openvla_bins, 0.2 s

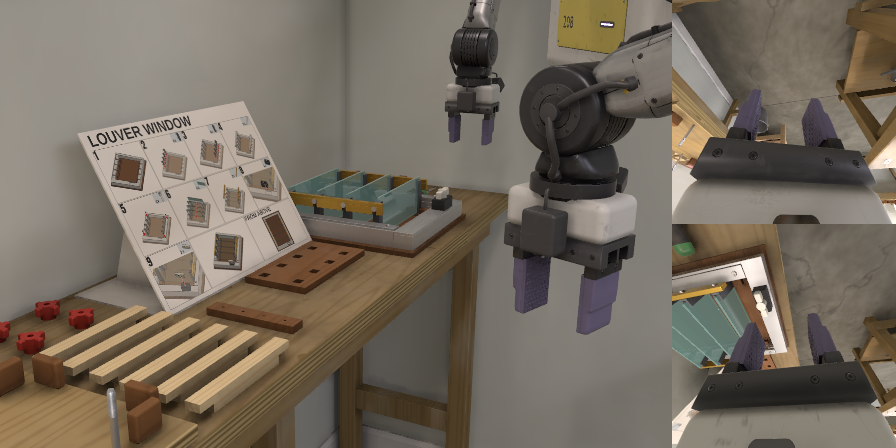R 268 -174 1527, 0 96 28, 89 13 -45, 55. L 199 71 674, 0 96 27, 66 21 -73, 52. Base. Camera 453, 0 -96 -28

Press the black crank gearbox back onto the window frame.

done
